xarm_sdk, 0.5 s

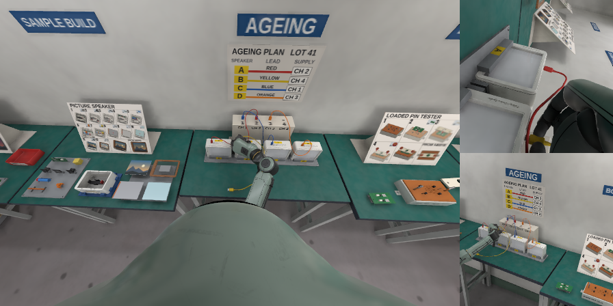R 662 -78 912, 92 -12 -38, 17 98 12, 0, tips 20 43 128, 24 68 131, 8 54 76, -14 51 67. Base. Camera 103 -1 1575, 58 -1 -81, -2 -100 0
arm.set_servo_cartesian([661.9, -78.2, 911.8, 161.7, 66.7, 153.1])
arm.set_gripper_position(0)
arm.move_thumb(20.1, 42.6, 128.2)
arm.move_index(24.4, 67.5, 131.4)
arm.move_middle(8.0, 53.9, 75.9)
arm.move_ring(-13.7, 51.3, 67.4)
base.move(0.0, 0.0, 0.0)

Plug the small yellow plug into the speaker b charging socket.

arm.set_servo_cartesian([661.4, -78.0, 913.7, 161.6, 66.7, 161.0])
arm.set_gripper_position(3)
arm.move_thumb(22.7, 52.1, 124.6)
arm.move_index(26.1, 57.1, 125.7)
arm.move_middle(8.0, 54.0, 75.8)
arm.move_ring(-13.6, 50.5, 67.9)
